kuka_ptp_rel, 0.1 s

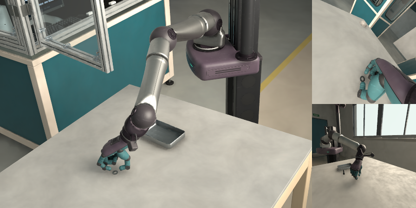R joints -48 80 36 35 103 -70 -86, 526 559 13, 0 -1 -100, 98 -21 0, 14, tips 17 26 106, 17 68 107, 6 44 74, -10 40 66, -22 39 60. Torso joints 655. Camera 478 1683 954, -8 -85 -53, -99 14 -8

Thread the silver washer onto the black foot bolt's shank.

PTP_REL {A1 0.46, A2 -0.25, A3 -0.17, A4 1.06, A5 -0.26, A6 0.56, A7 0.64}
GRIP(14.5)
